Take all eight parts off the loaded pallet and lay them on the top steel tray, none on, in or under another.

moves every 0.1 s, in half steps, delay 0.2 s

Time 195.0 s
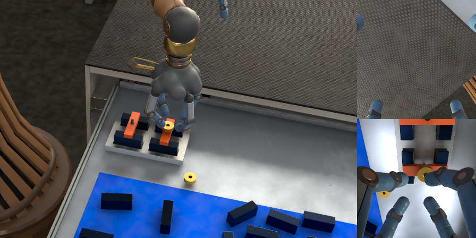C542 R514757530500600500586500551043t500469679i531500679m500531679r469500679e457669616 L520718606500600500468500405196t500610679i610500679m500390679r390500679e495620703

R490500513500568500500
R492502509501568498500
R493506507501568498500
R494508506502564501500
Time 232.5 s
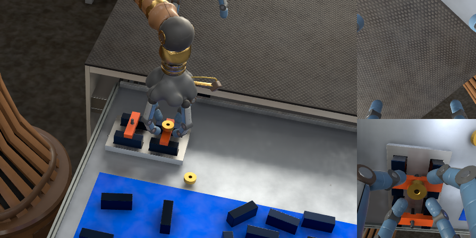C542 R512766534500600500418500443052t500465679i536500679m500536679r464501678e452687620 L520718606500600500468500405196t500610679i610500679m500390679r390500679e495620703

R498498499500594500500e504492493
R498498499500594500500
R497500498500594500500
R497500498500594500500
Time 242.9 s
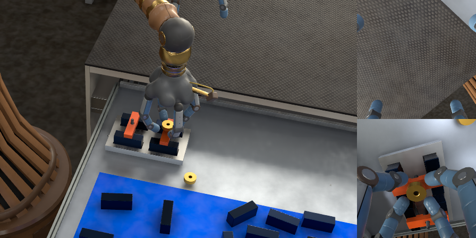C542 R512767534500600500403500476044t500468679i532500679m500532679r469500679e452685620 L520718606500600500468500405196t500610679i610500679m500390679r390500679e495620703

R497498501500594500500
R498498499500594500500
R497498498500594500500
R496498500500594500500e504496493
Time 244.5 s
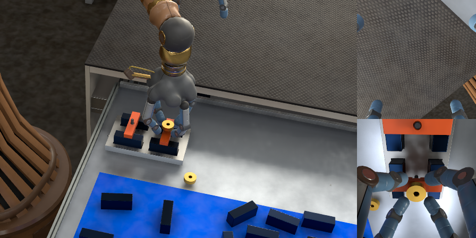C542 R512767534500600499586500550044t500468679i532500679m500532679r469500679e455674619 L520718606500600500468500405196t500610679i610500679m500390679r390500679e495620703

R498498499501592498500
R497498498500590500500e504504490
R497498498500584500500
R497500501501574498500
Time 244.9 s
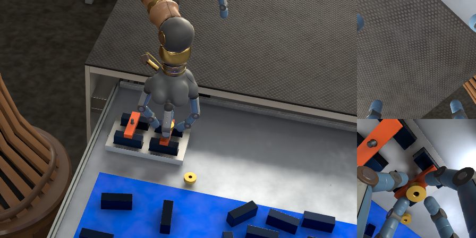C542 R512767534500600500600500491044t500468679i532500679m500532679r469500679e455672619 L520718606500600500468500405196t500610679i610500679m500390679r390500679e495620703

R497498501501558498500
R497498498500540500500
R497498498500520500500
hold
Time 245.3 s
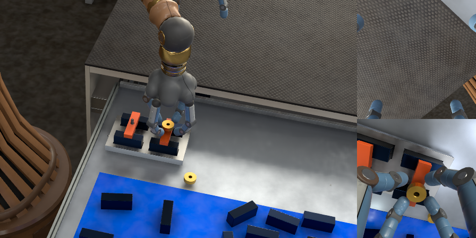C542 R512767534500600500577500436044t500468679i532500679m500532679r469500679e455671619 L520718606500600500468500405196t500610679i610500679m500390679r390500679e495620703

hold
Rt500503500i498500500m500497500r502500500
Rt500505500i495500500m500495500r504500500
Rt500505500m500494500r504500500
Rt500505500i495500500m500494500r505500500
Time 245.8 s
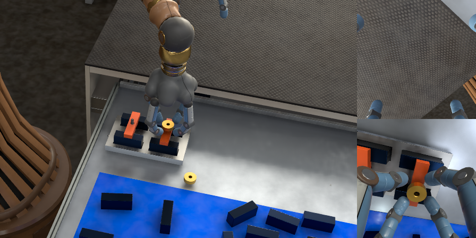C542 R512767534500600500574500432043t500469679i531500679m500531679r469500679e455671619 L520718606500600500468500405196t500610679i610500679m500390679r390500679e495620703

Rt500505500i495500500m500494500r505500500
Rt500505500i495500500m500494499r505500500
Rt500505500i495500500m500499499r505500500
Rt500502499i497500499m500495498r503500499
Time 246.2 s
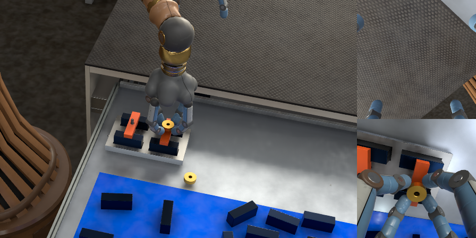C542 R512767534500600500574500433030t500475679i526500679m500525680r474500679e455671619 L520718606500600500468500405196t500610679i610500679m500390679r390500679e495620703

Rt500507496i491500495m500488494r509500495
Rt500511494i484500491m500481491r516500491
R497500498500498500500t500512493i483500490m500479489r518500490
R497498498500486500500m499480490
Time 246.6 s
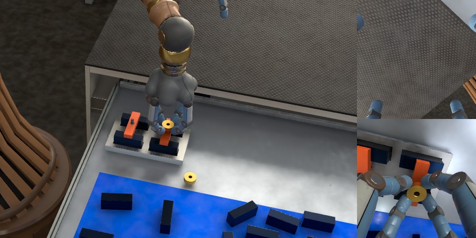C542 R512767534500600500574500433027t500477679i523500679m500524679r476500679e455671619 L520718606500600500468500405196t500610679i610500679m500390679r390500679e495620703

R497498498500470500500
R497498498500450500500
R497498498500432500500m501481490
R497498498500418500500
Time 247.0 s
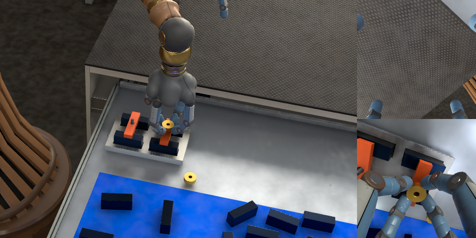C542 R512767534500600500584500446026t500478678i522500678m499523679r477499678e455671619 L520718606500600500468500405196t500610679i610500679m500390679r390500679e495620703

R497496498500412500500e502516492
R497496498500408500500
R497496498500408500500
R497496498500408500500
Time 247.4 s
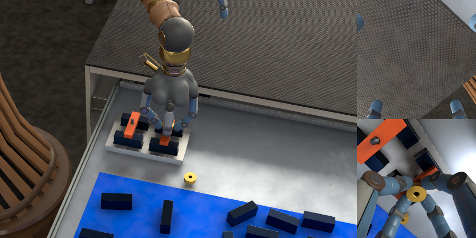C542 R512767534500600500600500505026t500478678i522500678m499523679r477499678e455673619 L520718606500600500468500405196t500610679i610500679m500390679r390500679e495620703

R498496499500408500500i484498492m502481490r517502491
R497496501500408500500
R497496501500408500500e501514494
R497496501500408500500
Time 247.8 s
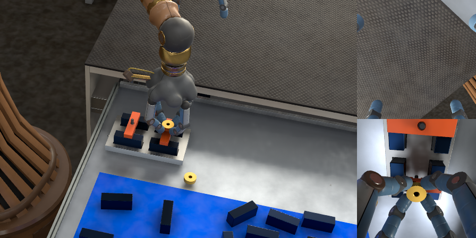C542 R512767534500600500573500569026t500478678i522500678m500523679r477499678e455674619 L520718606500600500468500405196t500610679i610500679m500390679r390500679e495620703

R497496501500408500500
R497496501500406500500
R496496500500406500500e500518493
R496496500500408500500
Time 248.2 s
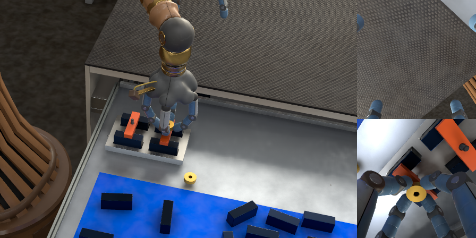C542 R512767534500600500519500598026t500477678i522500678m500523679r477499678e454676620 L520718606500600500468500405196t500610679i610500679m500390679r390500679e495620703

R496496500500408500500
R496496500500408500500
R496494500501408498500m502482491r517503491
R496494500501408498500
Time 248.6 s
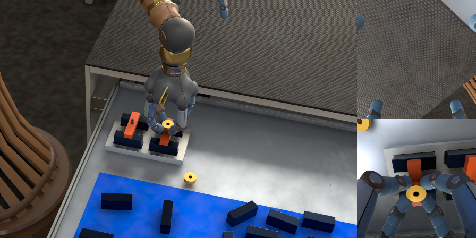C542 R512767534500600500443500582026t500477679i522499678m500522679r477499678e454678620 L520718606500600500468500405196t500610679i610500679m500390679r390500679e495620703

R496496500500408500500e499520494
R496496500500408500500
R496494500500408500500
R496494500500408500500
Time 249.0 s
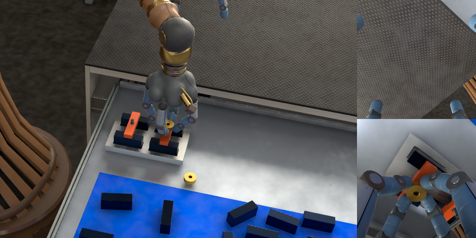C542 R512767534500600500403500526026t500477679i523499678m500522679r477500678e453681620 L520718606500600500468500405196t500610679i610500679m500390679r390500679e495620703

R496494500501408498500
R496494500501406498500e498522492
R496494500500404500500
R496494500500404500500
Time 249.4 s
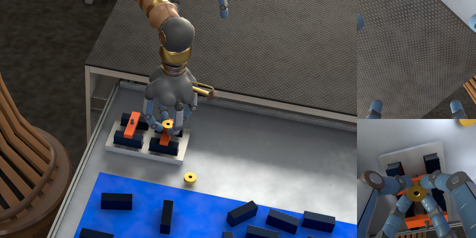C542 R512767534500600500410500457026t500477679i523499679m501522679r477500678e453684620 L520718606500600500468500405196t500610679i610500679m500390679r390500679e495620703

R496496500500404500500
R496494500500410500500i483500491m499482491r515502492
R496494500503422499500
R497494498503440499500
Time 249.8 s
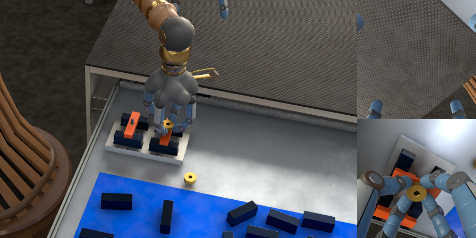C542 R512767534500600499462499408026t500477678i523499679m501523679r477500678e451689620 L520718606500600500468500405196t500610679i610500679m500390679r390500679e495620703

R497494498500456500500
R496494500500476500500
R496494500500492500500
hold
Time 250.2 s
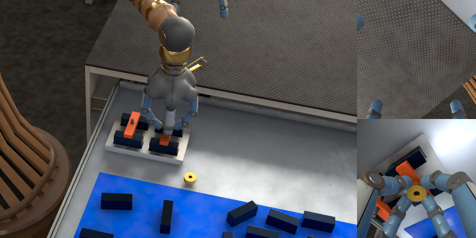C542 R512767534500600500503500400026t500477678i523499679m500523680r477500678e451691620 L520718606500600500468500405196t500610679i610500679m500390679r390500679e495620703

hold
R496498500500500500500
hold
hold
Rm500481489r516501491
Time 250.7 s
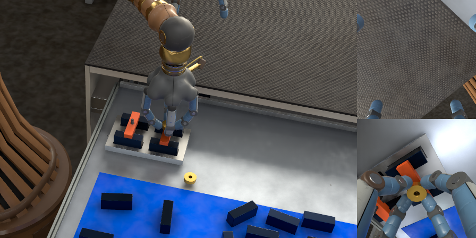C542 R512767534500600499505499400026t500478678i523500679m500523680r477500678e451692620 L520718606500600500468500405196t500610679i610500679m500390679r390500679e495620703

Rt500508496i488499493m500487493r511501494
Rt500502499i496500498m500496498r503500498
Rt500499500i501500500m500501500r499500500
Rt500499500i501500500m500501500r499500500
R497498498t500498500i502500500m500501500r498500500
Rt500498500i502500500m500502500r498500500
Rt500494500i506500500m500508500r494500500
Rt500494500m500507499r494500500
hold
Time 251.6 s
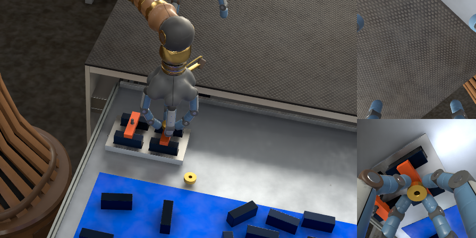C542 R512767534500600499505499400032t500474679i526500679m501526680r474500678e451692620 L520718606500600500468500405196t500610679i610500679m500390679r390500679e495620703

Rt500498500m499501499
hold
hold
R497496498501516498500
R497494498501534498500
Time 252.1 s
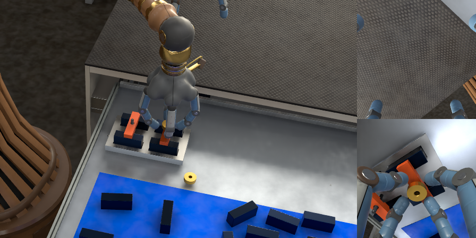C542 R512767534500600499505499400044t500469679i531500679m500532679r469500678e451692620 L520718606500600500468500405196t500610679i610500679m500390679r390500679e495620703

R498496499500552500500
R497498501500568500500
R496498500500582500500
R496498500500592500500
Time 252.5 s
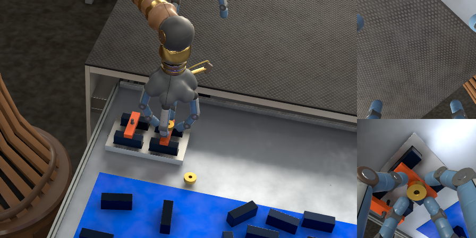C542 R512766534500600500481500402044t500469679i531500679m500532679r469500679e451690620 L520718606500600500468500405196t500610679i610500679m500390679r390500679e495620703

R498498499500596500500
R498500499500596500500
R498500499500596500500
R498498499500596500500
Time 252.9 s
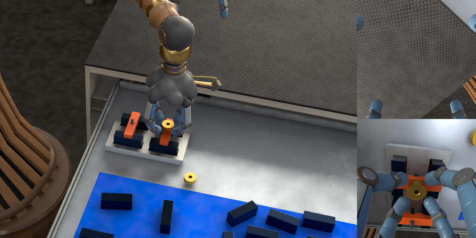C542 R512766534500600500418500443044t500469679i531500679m500532679r469500679e452685620 L520718606500600500468500405196t500610679i610500679m500390679r390500679e495620703

R496498500501596498500e504494493
R496498500500594500500
R497498501500592500500
R498498499500592500500
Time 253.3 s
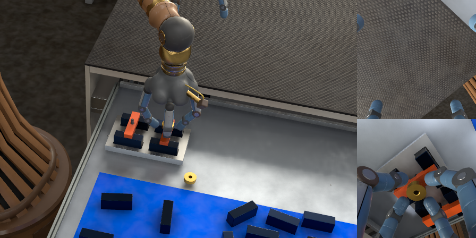C542 R512766534500600501401500513044t500469679i531500679m500532679r469500679e453682620 L520718606500600500468500405196t500610679i610500679m500390679r390500679e495620703

R497498498500592500500
R497500498500590500500
R498498499500590500500
R498498499500592500500
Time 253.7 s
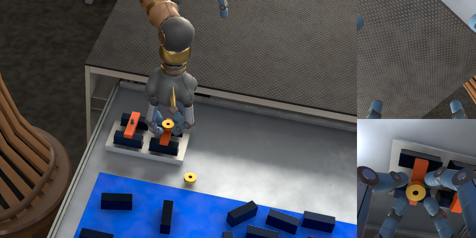C542 R512766534500600501433500574044t500469679i531500679m500532679r469500679e454679620 L520718606500600500468500405196t500610679i610500679m500390679r390500679e495620703

R496500500500592500500
R496500500500592500500e502504492
R498498499500592500500
R498498499500592500500
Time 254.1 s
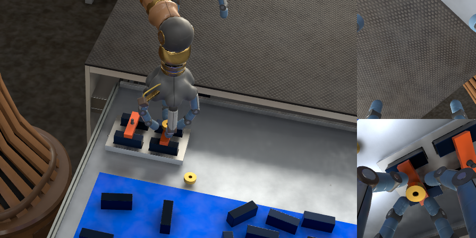C542 R512767534500600500487500599044t500469679i531500679m500532679r469500679e454676620 L520718606500600500468500405196t500610679i610500679m500390679r390500679e495620703

R497500498500592500500
R497498498500592500500
R498498499500592500500
R498500499500592500500
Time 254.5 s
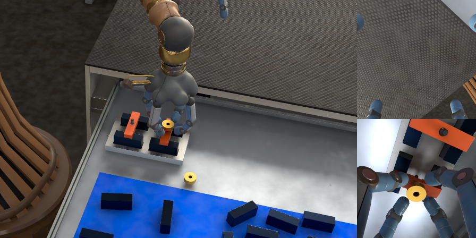C542 R512767534500600500562500578044t500469679i531500679m500532679r469500679e454674620 L520718606500600500468500405196t500610679i610500679m500390679r390500679e495619703

R498500499500592500500
R497498498500592500500e504504490
R496498500501592498500
R496500500501592498500
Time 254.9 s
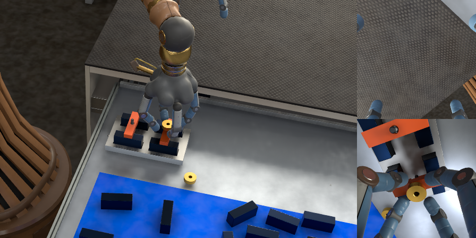C542 R512767534500600499598500519044t500469679i531500679m500532679r469500679e455672619 L520718606500600500468500405196t500610679i610500679m500390679r390500679e495619703

R498498499500586500500
R498498499500576500500
R497500498500558500500
R497500498501540498500
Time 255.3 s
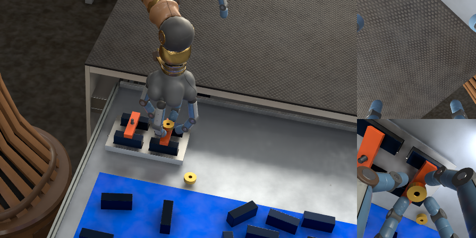C542 R512767534500600499589500454044t500469679i531500679m500532679r469500679e455671619 L520718606500600500468500405196t500610679i610500679m500390679r390500679e495619703

R498498499501522498500
hold
R497498498
hold
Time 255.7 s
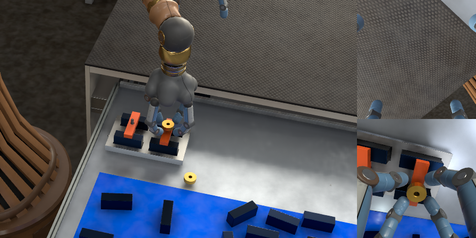C542 R512767534500600500574500432044t500469679i531500679m500532679r469500679e455670619 L520718606500600500468500405196t500610679i610500679m500390679r390500679e495619703

Rt500502500i497500499m500498500r501500500
Rt500505500i494500499m500495500r504500500
Ri495500500
Rt500505500i496500500m500495500r504500500
Rt500505500i496500500m500495500r504500500
Rt500505500i495500500m500495500r504500500
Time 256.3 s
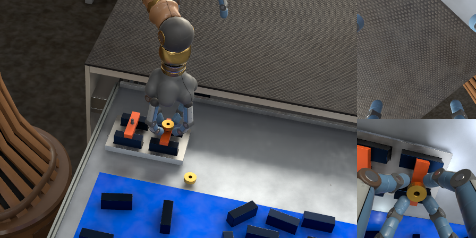C542 R512767534500600500574500433038t500472679i528500679m500529679r471500679e455670619 L520718606500600500468500405196t500610679i610500679m500390679r390500679e495619703

Rt500505500i495500500m500495500r505500500
Rt500499500i500500499m500499500r505500500
Rt500502499i498500499m500498499r501500500
Rt500507497i491500496m500491496r506500497
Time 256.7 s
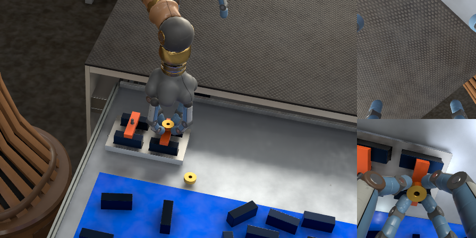C542 R512767534500600500574500433028t500477680i524500680m500524680r475500679e455670619 L520718606500600500468500405196t500610679i610500679m500390679r390500679e495619703

Rt500511495i485500493m500486493r511500493
Rr512500493
Rm501486493r511500494
R497498498500488500500
R497498498500470500500
R497498498500450500500
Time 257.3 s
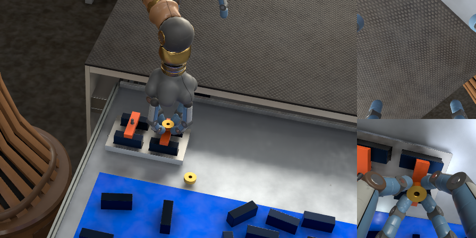C542 R512767534500600500574500433026t500478679i523500679m499523679r477500678e455670619 L520718606500600500468500405196t500610679i610500679m500390679r390500679e495619703

R497498498500434500500t500510495i486499493m501486493r512500494e501514494
R497498498500420500500t500511494i484499492m501484492r513500493
R497498501500412500500t500513493i482499491m501482490r516500492
R497496501500408500500m501481490
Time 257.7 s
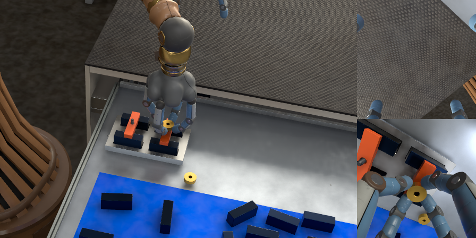C542 R512767534500600500593500462026t500478679i523500679m500523679r477500678e455671619 L520718606500600500468500405196t500610679i610500679m500390679r390500679e495620703

R497496501500408500500
R496496500500408500500
R496496500500408500500e500514496
R497496501500408500500
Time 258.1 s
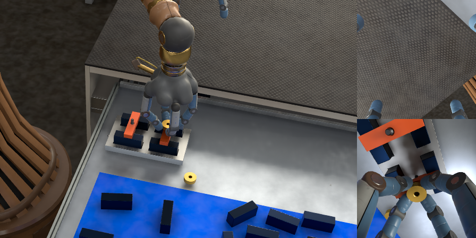C542 R512767534500600500595500530025t500478679i522500679m500523679r477500678e455672619 L520718606500600500468500405196t500610679i610500679m500390679r390500679e495620703

R497498501500408500500
R497498501500408500500
R498500499500408500500e499520494
R498500499501408498500
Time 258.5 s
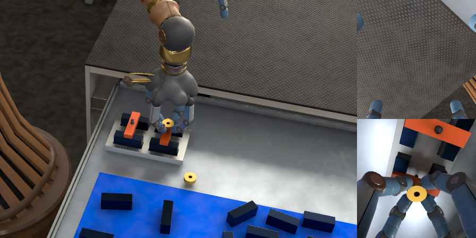C542 R512766534500600500553500585025t500478679i522500679m500523679r477500678e455674619 L520718606500600500468500405196t500610679i610500679m500390679r390500679e495620703

R496498500501408498500
R496496500500408500500
R498496499500408500500
R498498499500408500500
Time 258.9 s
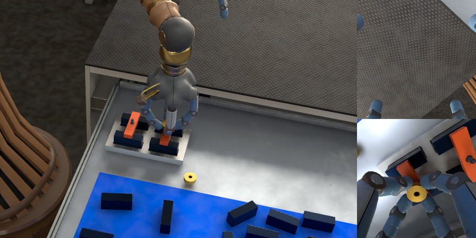C542 R512766534500600500486500599025t500478679i523499679m500523679r477500678e454676619 L520718606500600500468500405196t500610679i610500679m500390679r390500679e495620703

R497498498500408500500i482501490m500482490
R496498500501408498500e498522496
R496498500501408498500
R496498500500408500500
